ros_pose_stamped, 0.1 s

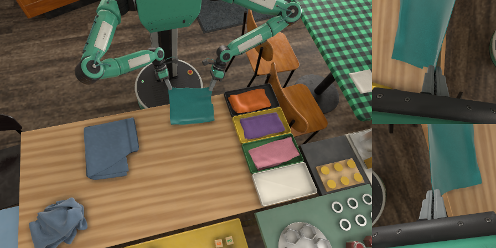R 394 -66 67, 52 23 -82, 85 -13 50, 2. L 452 159 67, 42 -38 -82, -86 13 -50, 2. Base. Camera 1159 -210 1293, -39 13 -91, 25 97 3
right_pose: {position: {x: 0.3940, y: -0.0662, z: 0.0668}, orientation: {x: 0.696, y: 0.653, z: 0.283, w: 0.097}}
right_gripper: {position: 0.0019}
left_pose: {position: {x: 0.4523, y: 0.1586, z: 0.0671}, orientation: {x: -0.592, y: 0.749, z: -0.294, w: 0.051}}
left_gripper: {position: 0.0020}
base: {forward: 0.0000, left: 0.0000, turn_left: 0.000}

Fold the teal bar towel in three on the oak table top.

right_pose: {position: {x: 0.3955, y: -0.0669, z: 0.0677}, orientation: {x: 0.698, y: 0.653, z: 0.278, w: 0.092}}
right_gripper: {position: 0.0025}
left_pose: {position: {x: 0.4539, y: 0.1587, z: 0.0674}, orientation: {x: -0.594, y: 0.750, z: -0.288, w: 0.048}}
left_gripper: {position: 0.0031}
base: {forward: -0.0002, left: 0.0001, turn_left: 0.000}
